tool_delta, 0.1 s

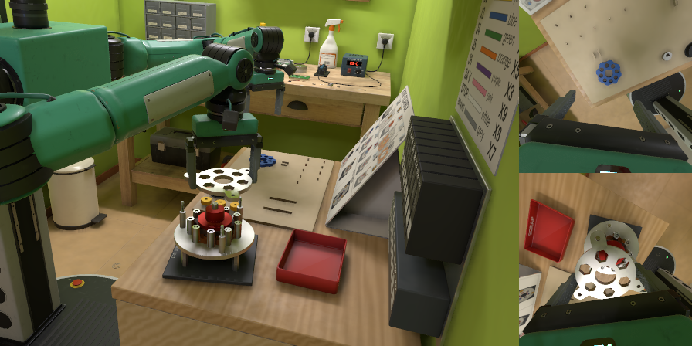R -47 338 726, 0 100 0, -94 0 -33, 107. L 29 347 1221, 0 100 0, -79 0 -61, 110. Camera 503, 2 41 91, 100 -6 0

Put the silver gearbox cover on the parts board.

R475467499500500491494 L500500500500500500500
